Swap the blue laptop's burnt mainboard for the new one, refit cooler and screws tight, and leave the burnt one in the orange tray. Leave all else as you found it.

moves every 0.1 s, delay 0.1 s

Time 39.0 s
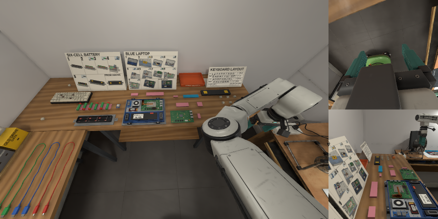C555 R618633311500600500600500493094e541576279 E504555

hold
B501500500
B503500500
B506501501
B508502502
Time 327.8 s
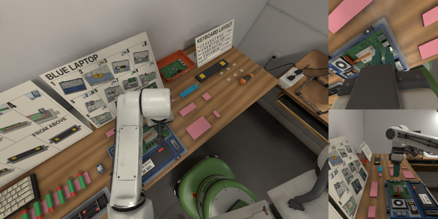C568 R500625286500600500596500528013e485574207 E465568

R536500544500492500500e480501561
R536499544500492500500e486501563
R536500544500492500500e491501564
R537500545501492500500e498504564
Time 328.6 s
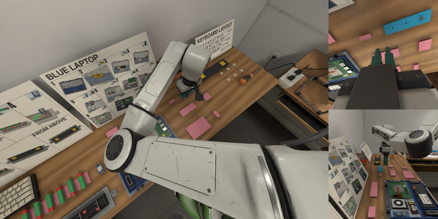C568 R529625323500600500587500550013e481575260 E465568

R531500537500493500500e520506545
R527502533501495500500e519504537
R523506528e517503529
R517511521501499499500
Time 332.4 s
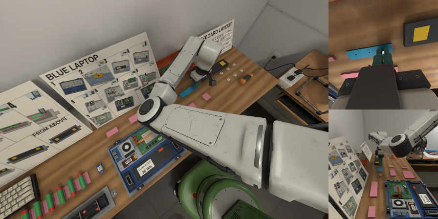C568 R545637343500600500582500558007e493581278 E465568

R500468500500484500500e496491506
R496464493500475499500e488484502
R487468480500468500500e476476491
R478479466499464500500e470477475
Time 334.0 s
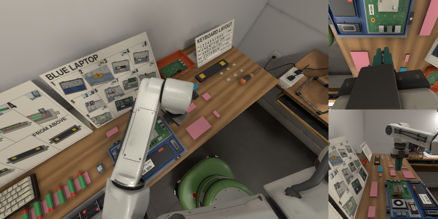C568 R507622281500600501421500561007e485570201 E465568

R480506469499484500500
R485510476500491500500
R490514484e518504480
R494515492e513507490
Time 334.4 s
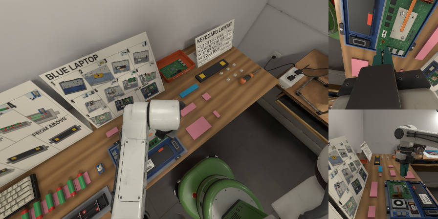C568 R500626271500600500412500548007e493569188 E465568

R498513497
R499508499
hold
hold
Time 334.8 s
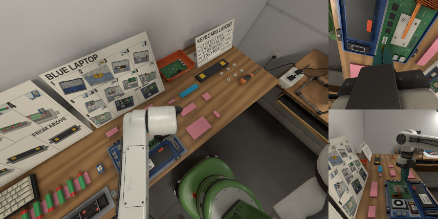C568 R499630270500600500412500548007e496571187 E465568

hold
R501506500
R501511500
R501512500
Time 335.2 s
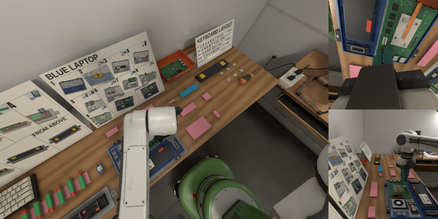C568 R500632270500600500412500548007e496572187 E465568

R500509499
hold
hold
hold
R501500500499523500500
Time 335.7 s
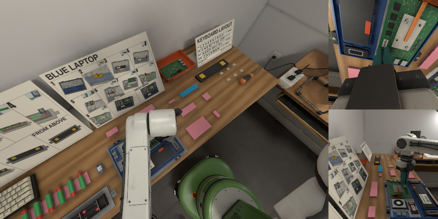C568 R500634270500600500412500548007e497572187 E465568

R501500500499545500500e474470505
R501500500500556500500
R500500500500557500500
R500500500500557500500e473464513
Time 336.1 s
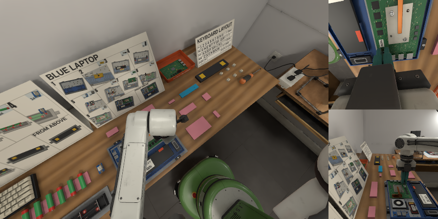C568 R500635270500600500456500590007e487560190 E465568

R500500500500557500500
R500500500500557500500
R500500500500557500500
R500500500500557500500e480467522
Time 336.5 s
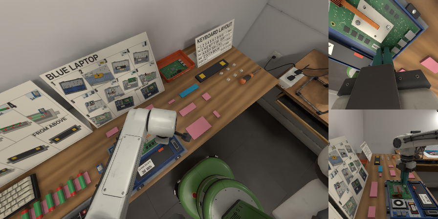C568 R500634270500600500535500594007e477546196 E465568

R500500500500557501500e487478516
R500500500500557501500e494490508
R500500500500557500500e498497504
R500500500499557500500e500502501
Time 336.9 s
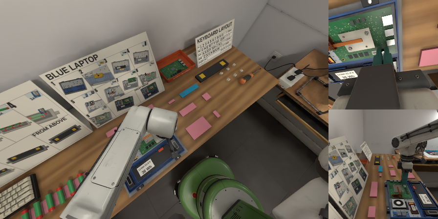C568 R500634270500600500592500539007e473539200 E465568

R500500500500557500500e501502500
R500500500500557500500e501502499
R500500500500558500500e500500500
R501500500500558500500e501502498
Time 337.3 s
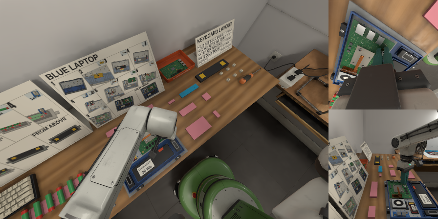C568 R499634270500600500591500459007e473539200 E465568

R501500500500557500500e500500500
R501500500500557500500e499498501
R501500500500557500500e500500500
R501500500500557500500e502504497
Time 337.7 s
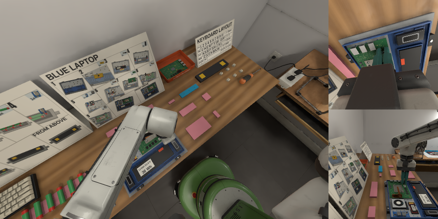C568 R499635270500600500532500405007e473539201 E465568

R501500500500557499500e502504498
R501500500500558499500e499498502
R501500500500558500500e498496503
R501499500500557500500e500500500
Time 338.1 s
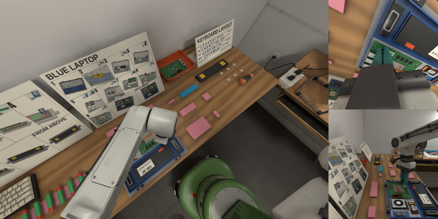C568 R499634270500600500453500412007e473539201 E465568

R501499500500554500500e503505496
R501498500500539500500e502503497
R501497500500521500500
R501497500500508499500
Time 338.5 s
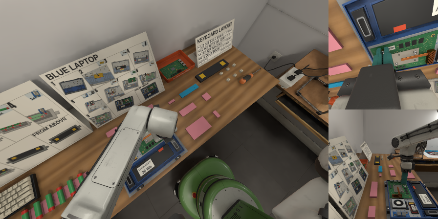C568 R499634270499600500409500458007e474540200 E465568

hold
hold
R501497500500500500514
R501497500500500500505
hold
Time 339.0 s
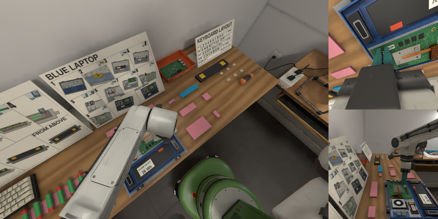C568 R500634270500600500407500462007e473539200 E465568

hold
R499498499500496500500
R499500499500478500500
R500500500500458500500e515527484
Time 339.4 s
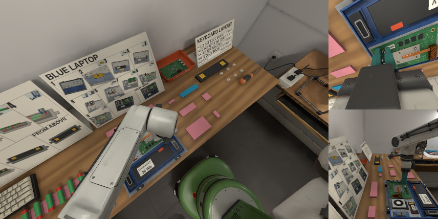C568 R500634270500600500413500451012e474540199 E465568

R501500500500446500500
R500500500500444500500
R500500500500444500500
R500500500500445500500e524535488
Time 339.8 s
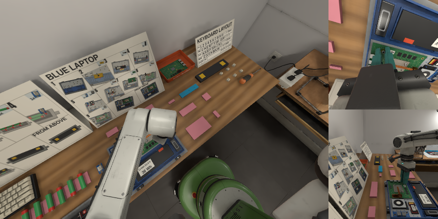C568 R500634270500600500472500404012e483554191 E465568

R500500500500445500500
R500500500499444500500
R500500500499444500500e527536495
R500500500500445500500
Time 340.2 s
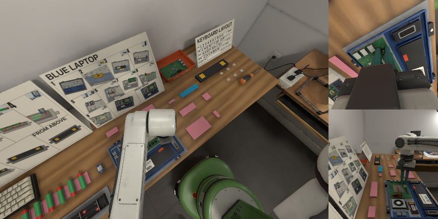C568 R500634270501600500549500413012e493568188 E465568

R500500500500445501500
R500500500499444501500e532535502
R501500500499444500500
R500500500500444500500e519519503
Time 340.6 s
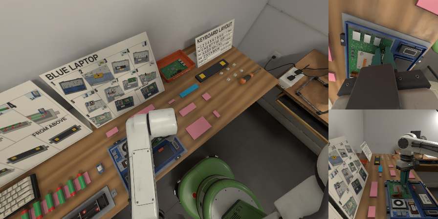C568 R500634270500600500597500474012e507583188 E465568

R500500500500445500500e503504501
R500500500500445500500e497498500
R500499500500445500500e498498500
R500500500500444500500e498498500
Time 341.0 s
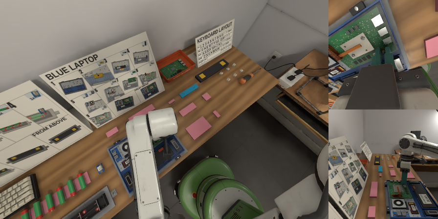C568 R500634270500600500586500551012e508584188 E465568

R500500500500444500500e501501501
R500500500500444500500e503503501
R500499500500444500500e502502501
R500500500500444500500e499499500
